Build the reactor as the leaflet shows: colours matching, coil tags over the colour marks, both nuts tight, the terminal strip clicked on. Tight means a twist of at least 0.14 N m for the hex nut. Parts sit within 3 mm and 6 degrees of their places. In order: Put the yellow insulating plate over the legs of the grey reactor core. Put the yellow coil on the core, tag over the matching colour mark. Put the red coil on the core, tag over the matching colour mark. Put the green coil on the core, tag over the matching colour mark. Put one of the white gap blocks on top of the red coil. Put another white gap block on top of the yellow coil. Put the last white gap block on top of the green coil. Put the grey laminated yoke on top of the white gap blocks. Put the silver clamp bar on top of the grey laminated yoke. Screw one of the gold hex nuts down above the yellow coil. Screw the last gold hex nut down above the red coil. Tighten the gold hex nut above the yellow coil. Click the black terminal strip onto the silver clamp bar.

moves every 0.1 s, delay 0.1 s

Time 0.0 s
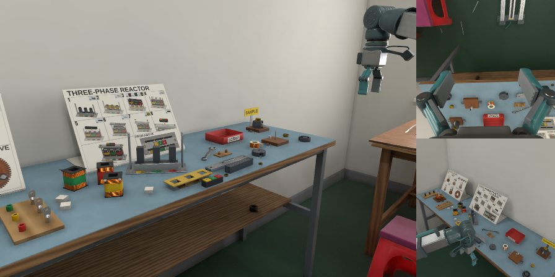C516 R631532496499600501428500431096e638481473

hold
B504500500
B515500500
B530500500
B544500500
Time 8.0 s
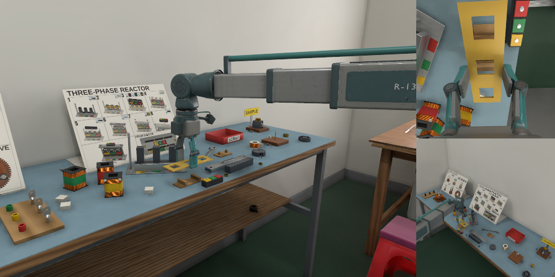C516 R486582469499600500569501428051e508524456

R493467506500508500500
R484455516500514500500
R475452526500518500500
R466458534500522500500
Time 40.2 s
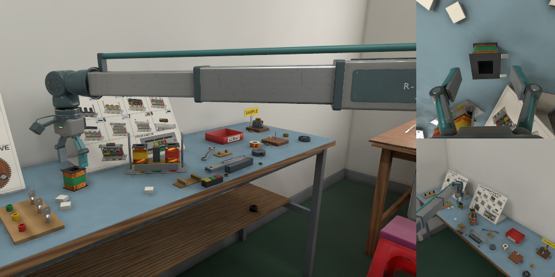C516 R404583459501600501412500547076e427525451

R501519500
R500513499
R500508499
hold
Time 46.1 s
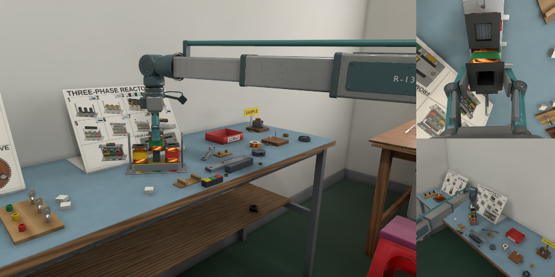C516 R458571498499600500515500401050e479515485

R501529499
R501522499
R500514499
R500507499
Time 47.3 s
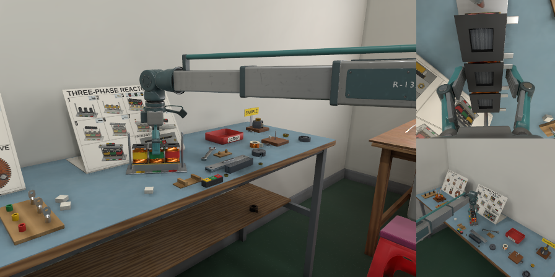C516 R458581498499600500516500401064e479523485

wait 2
R499487500
R499475498500501500486
R499467485
R500470469
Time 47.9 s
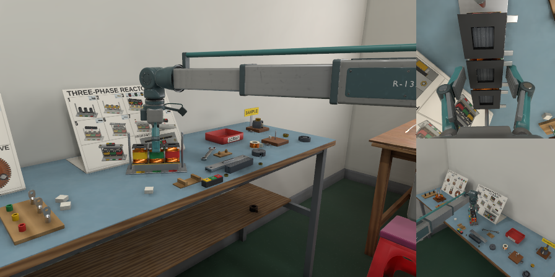C516 R458576498499600500516500401061e479518484

R501482453
R504495444500501500500
R505507439
R505514437500502500500
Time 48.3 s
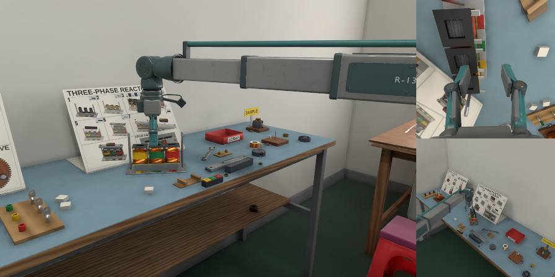C516 R458571483499600500515500401050e481515469

R505520437
R505526440500502500500
R504529448
R504531456
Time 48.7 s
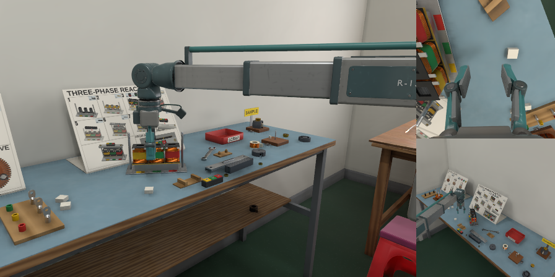C516 R460578463499600500513500401050e483521451

R503531468500501500500
R501529478
R500521488
hold
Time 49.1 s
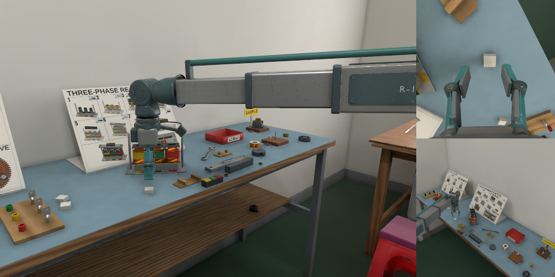C516 R461588453499600500512501401050e484529443

hold
hold
hold
R499506501500501500500
R498512501
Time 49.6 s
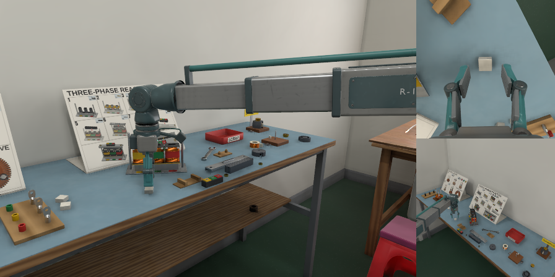C516 R460589452499600500512500401050e484530443

R498516500
R499515500
R499511499
R500508500
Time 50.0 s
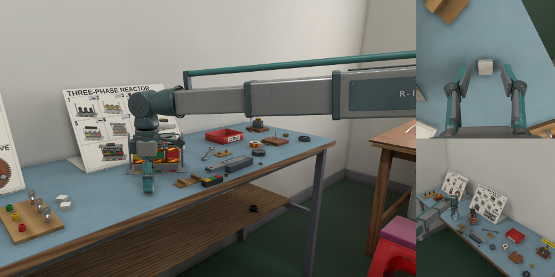C516 R460594452499600500511500401050e483535443

hold
hold
hold
R500500500500500500461
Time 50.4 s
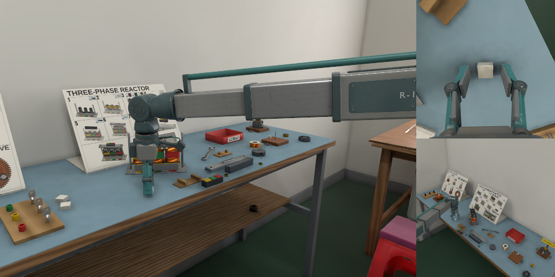C516 R460596452499600500511500401050e483536443

hold
hold
hold
hold
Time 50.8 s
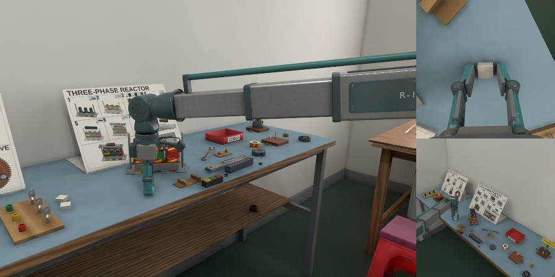C516 R460596452499600500511500401024e483536443

hold
hold
hold
hold
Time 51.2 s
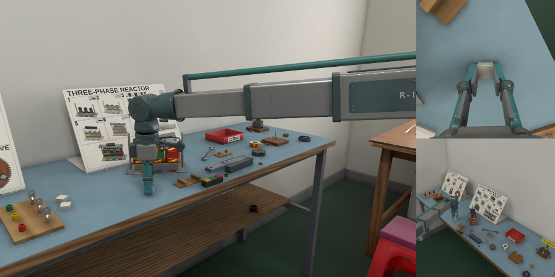C516 R460596452499600500511500401023e483536443

hold
R500491500
R500480500
R500469500
R500464500
R500472500
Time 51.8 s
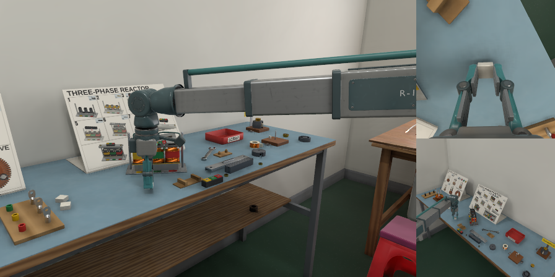C516 R460589452499600500511501401023e483529443

hold
hold
hold
hold
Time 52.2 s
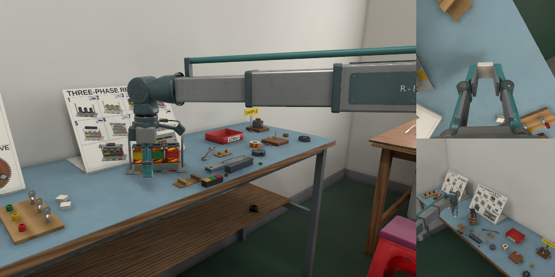C516 R460584452499600500511500401023e483525443

R501486505
R502472513
R506461530
R511460546499499500500
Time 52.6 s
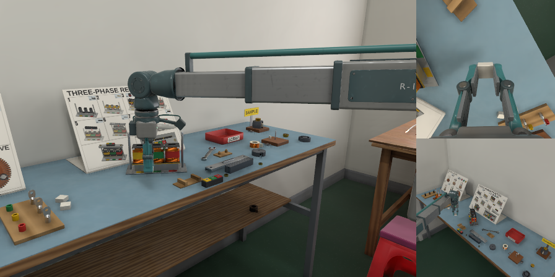C516 R461577456499600500511501401023e484519446

R514467559499498500500
R516474567500498500500
R517483570500498500500
R517490572501498500500
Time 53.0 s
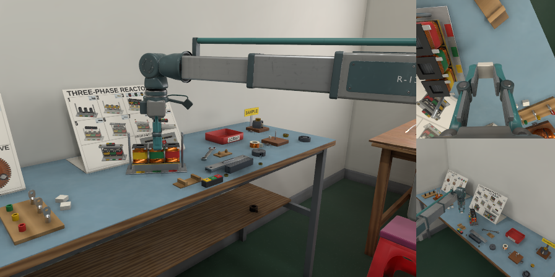C516 R465567476499600499513500401023e488511464

R516497567
R513503559
R510511545500499500500
R506517531
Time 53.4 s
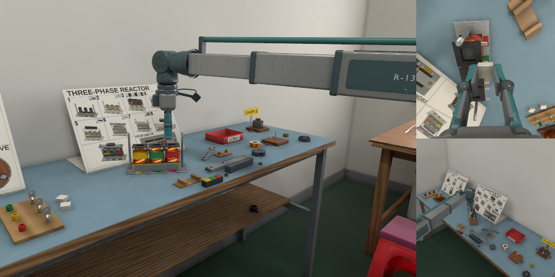C516 R470567496499600500515500401023e491511482

R504515517
hold
hold
hold
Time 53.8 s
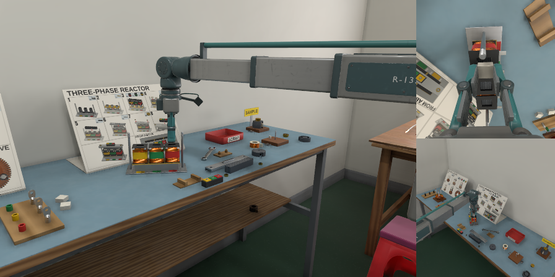C516 R471571500499600500515500401023e492514486

hold
R500504501
R500507502
R501511503
R501512502
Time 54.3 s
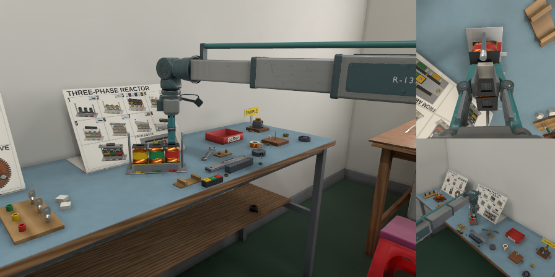C516 R471573501499600500515500401023e492516486

hold
hold
hold
R500502500500500500515
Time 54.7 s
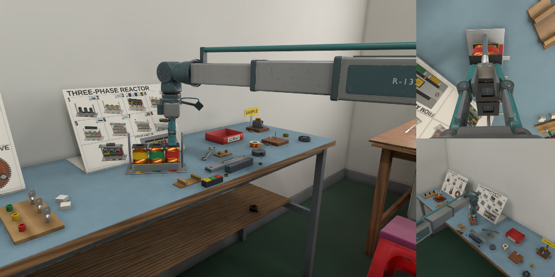C516 R471575501499600500515500401023e492518487

hold
hold
hold
hold
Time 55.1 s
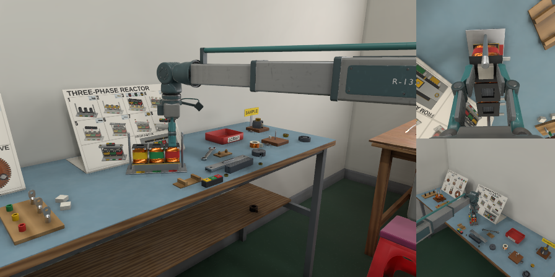C516 R471575501499600500515500401038e492518487

hold
R498487498500500500512
R493475493
R481474479500502500500
R468483465500503500500
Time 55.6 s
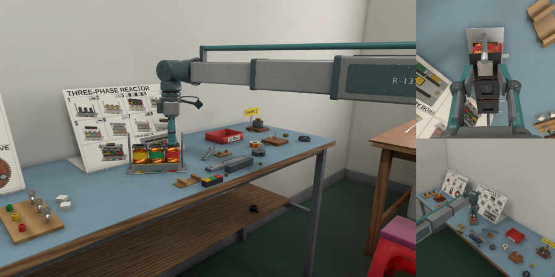C516 R470571500499600500515500401040e490513485

R456493456500504500500
R450499454500505500500
R449501453500506500500
R449503451500506500500
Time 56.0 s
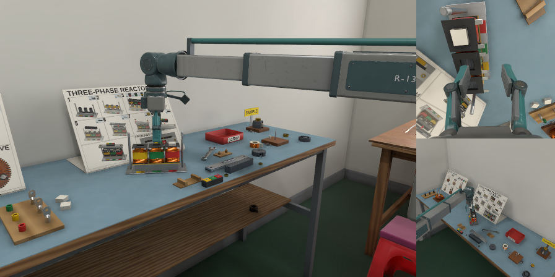C516 R456568486499600500510500401050e476512472

R449505451500506500500
R448508451500506500500
R448511453500507500500
R449513454500507500500
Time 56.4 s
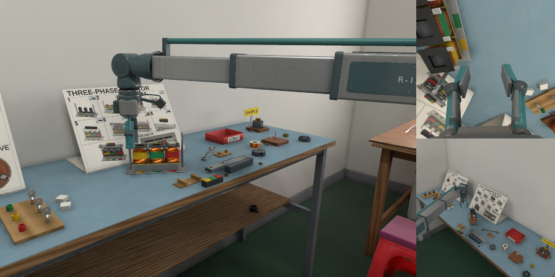C516 R440570471499600500503500400050e460513459

R450514454500507500500
R451515453500507500500
R451517451499506501500
R451519450499506501500
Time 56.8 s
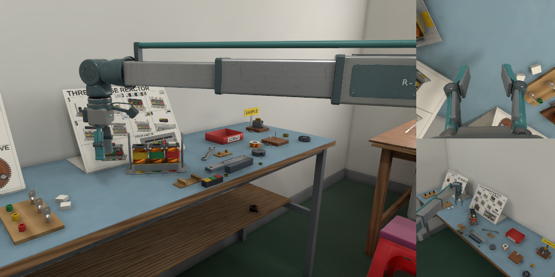C516 R423574455499600501495501400050e445518445

R454522453500505501500
R459525459500504500500
R469530469500503500500
R479530479
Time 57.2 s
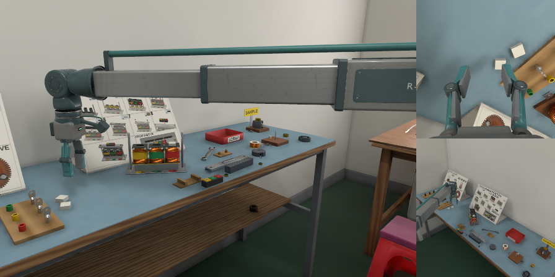C516 R409582441499600501490500401050e432525433

R488522488500502500500
R495512494
hold
hold
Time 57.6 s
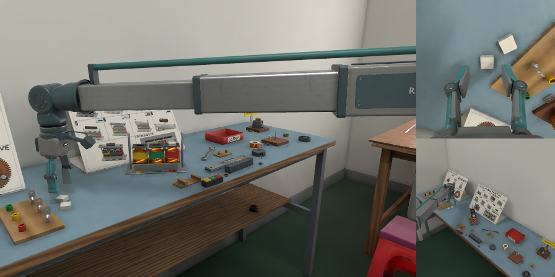C516 R404589437499600501488501401050e429530431

hold
hold
R499508500
R499515500
R499519500
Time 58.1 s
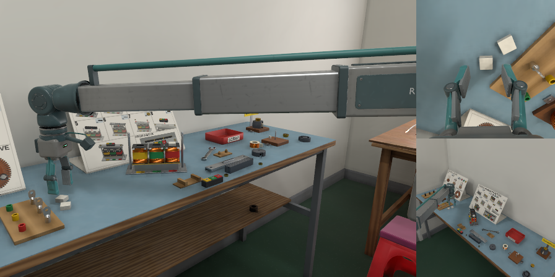C516 R404590437499600501487500401050e429532431

R500517500
R500512500
R500509500
hold
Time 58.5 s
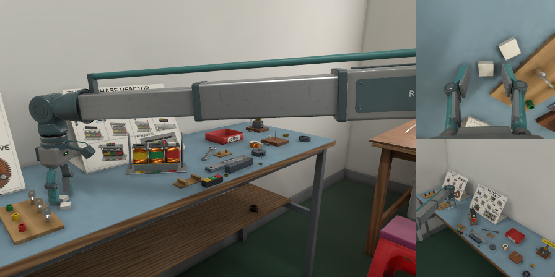C516 R404595437499600501488500401050e428536431

hold
hold
R500500500500500500460
hold
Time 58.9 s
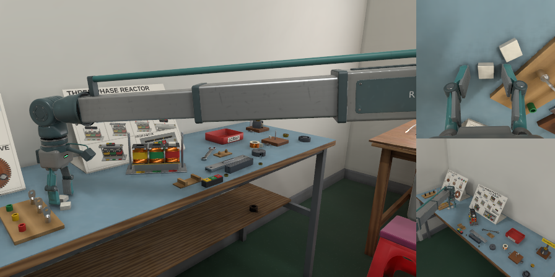C516 R404596437499600501488500401050e428536431

hold
hold
hold
hold
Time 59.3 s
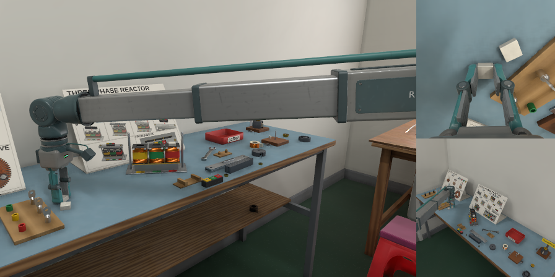C516 R404596437499600501488500401024e428536431

hold
hold
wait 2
R500491499
R499481499
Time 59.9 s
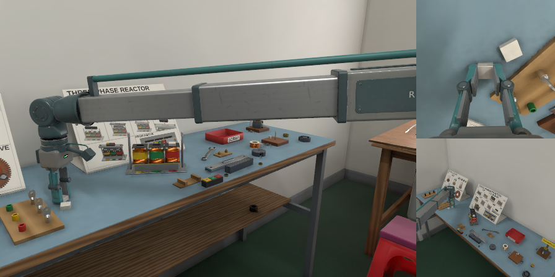C516 R404596437499600501488500401023e428536431

R499469500
R499464501
R500471501
hold
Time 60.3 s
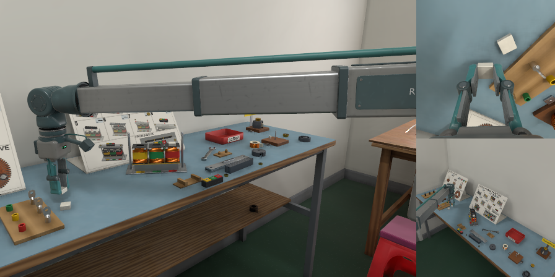C516 R404586437499600501488501401023e428527431

hold
hold
hold
R502487504
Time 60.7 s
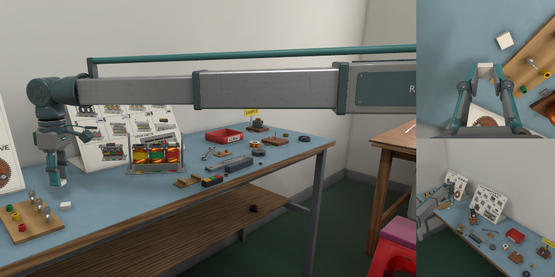C516 R404584437499600501488500401023e428526431

R506474510500499500500
R513461520500497500500
R520456529499496500500
R525457537500495500500
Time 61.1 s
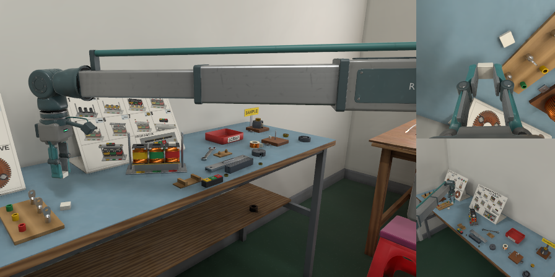C516 R406576440499600501489500401023e432517435

R528460541500495500500
R529464544500494500500
R531467547500493500500
R533470549500493500500
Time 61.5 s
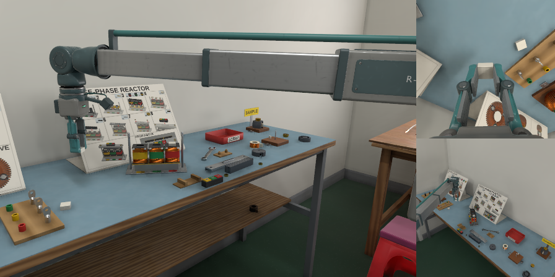C516 R415563454499600500495500400023e441505448

R535473550500493500500
R536478551500493500500
R536484553500493500500
R537492555500493500500
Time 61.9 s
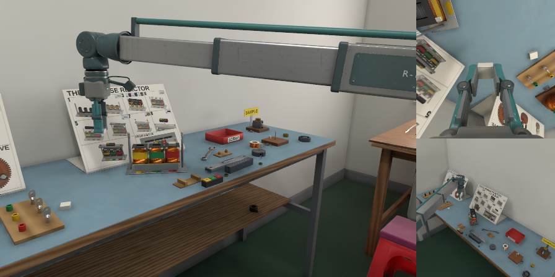C516 R427554470499600500504500400023e451499462

R537500556501493500500
R536514553501494500500
R532527547501494500500
R524537537500495500500
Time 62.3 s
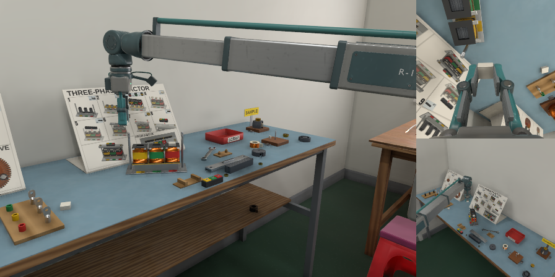C516 R439555488498600500511500401023e462501478

R517542525500496500500
R510540515
R505534508
R503523504500499500500
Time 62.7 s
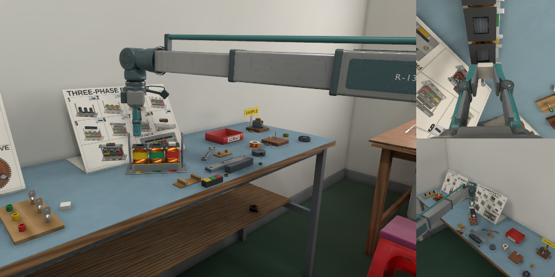C516 R444568496498600500515500401023e466513484

hold
hold
R500501500
hold
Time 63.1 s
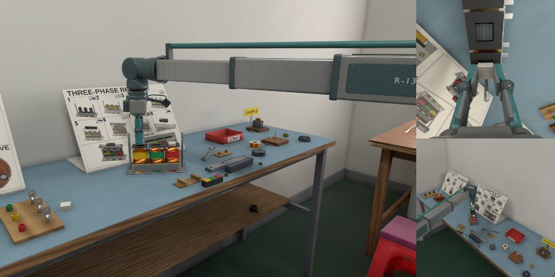C516 R444572497498600500516500401023e467515484

hold
R500502500
R500504500500500499500
R501508500
R501509500
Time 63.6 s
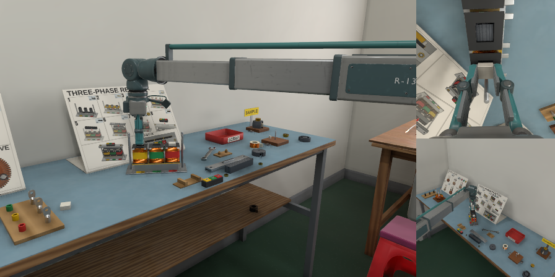C516 R444573497499600500516500401023e466516484

R501508500
hold
hold
hold
R500501500500500500515
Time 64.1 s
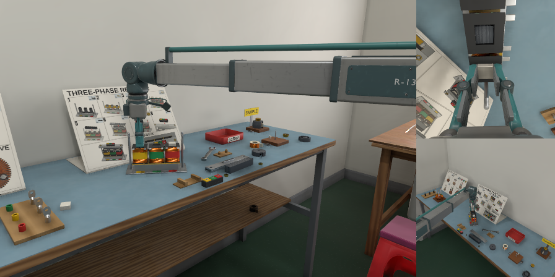C516 R445575497499600500516500401023e466518484

hold
hold
hold
hold
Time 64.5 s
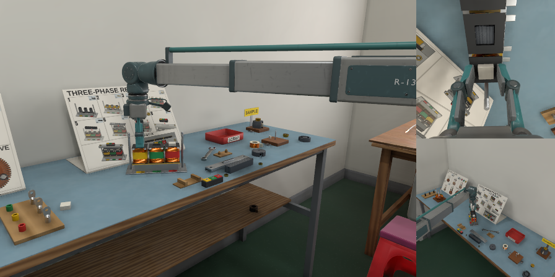C516 R445575497499600500516500401038e466518484

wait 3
R500486500500500500512
R499470498
R496453490500499500500
R491445480500498500500
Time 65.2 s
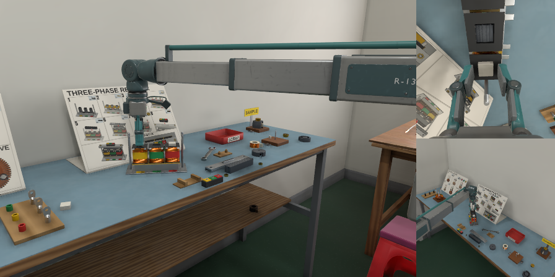C516 R444570496499600500516500401042e466511483

R484450466500497500500
R478462454500496500500
R474478442500496500500
R472492436500496500500
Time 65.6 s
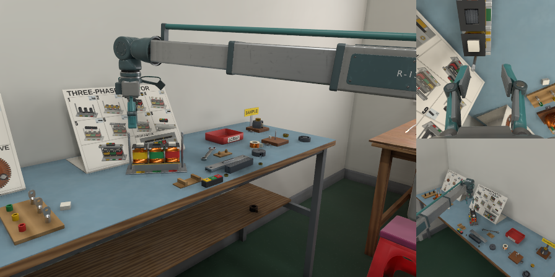C516 R439555485499600500520500402050e461499471

R471504435500495500500
R471514436500495500500
R471523440500495500500
R470528442500495500500
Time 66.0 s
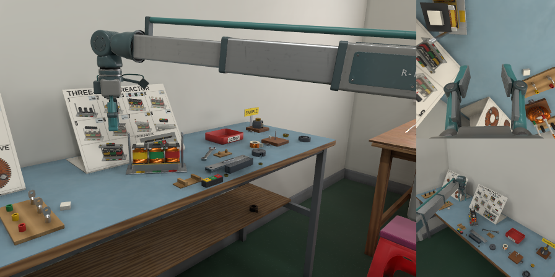C516 R430556464499600500525500403050e452502453

R471532443500495500500
R472534443499495500500
R474536444499495500500
R476539447500496500500
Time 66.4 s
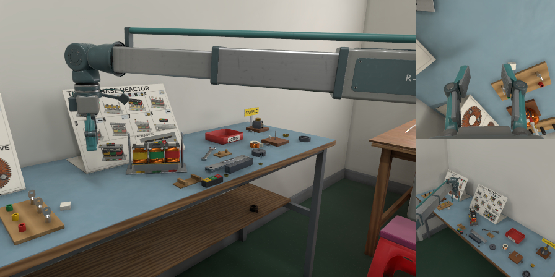C516 R420566446499600500530500405050e443511437

R477542453500496500500
R479544460
R484544471500497500500
R488539479
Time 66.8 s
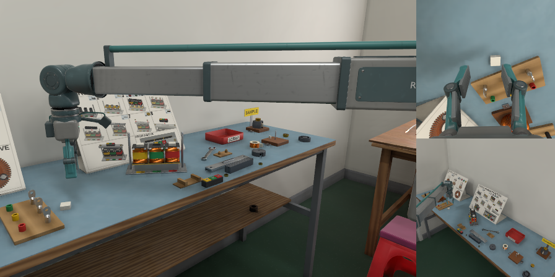C516 R413580431500600500534500406050e437524424

R494527489
R497514495
hold
hold
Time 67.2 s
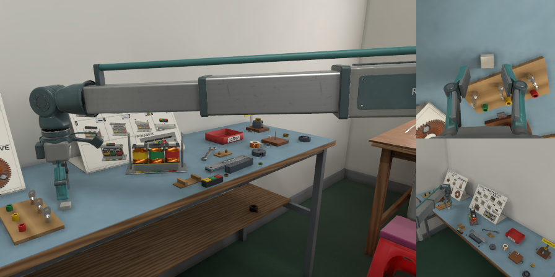C516 R411589427500600500535500406050e435530422

hold
R501508499
R501516498
R501520498499501500500
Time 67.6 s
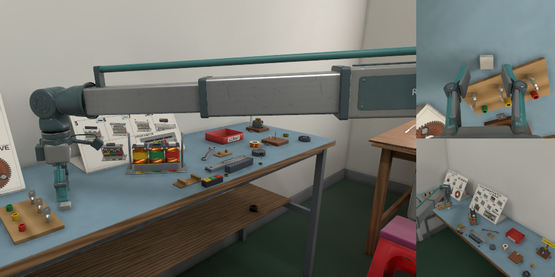C516 R411591427499600500535500406050e435532421

R500517499
R501512500
R501509500
hold
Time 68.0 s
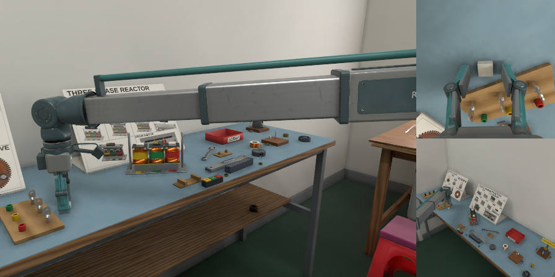C516 R411595426499600499535500406050e436536422

hold
hold
R500500500500500500460
hold
hold
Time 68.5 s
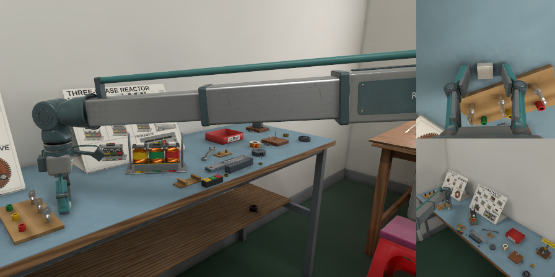C516 R411596426499600499535500406048e436537422

hold
hold
hold
hold
